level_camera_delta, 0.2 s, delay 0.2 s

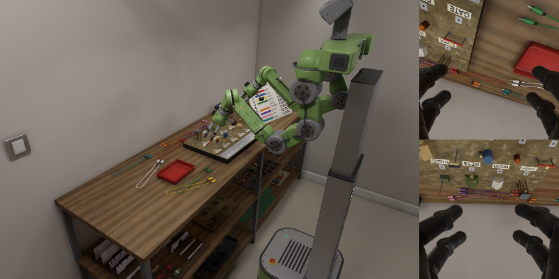R 179 627 1680, -56 77 31, -49 0 -87, 60, tips 18 -38 147, 18 38 147, -18 38 147, -18 -38 147. L 12 699 1432, -38 87 33, -35 19 -92, 98, tips 18 57 146, 18 -56 146, -18 -56 146, -18 56 146. Base. Camera 921, 0 47 89, 100 0 0

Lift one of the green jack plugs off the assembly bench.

R501500500500500500499t500500500i500500500m500500500r500500500 L487540481504468473473t500489500i500517493m500516495r500484495 B500500500
